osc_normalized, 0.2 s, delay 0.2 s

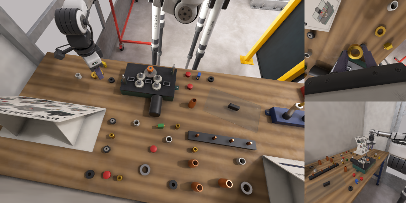R 576 -337 126, 2 0 -100, -71 -71 -1, 38. Base. Camera 911 -53 609, -44 -7 -90, -16 99 0

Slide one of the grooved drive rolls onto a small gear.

[-0.088, 0.256, 0.075, -0.009, -0.004, 0.110, 0.47, 0.000, 0.000, 0.000]
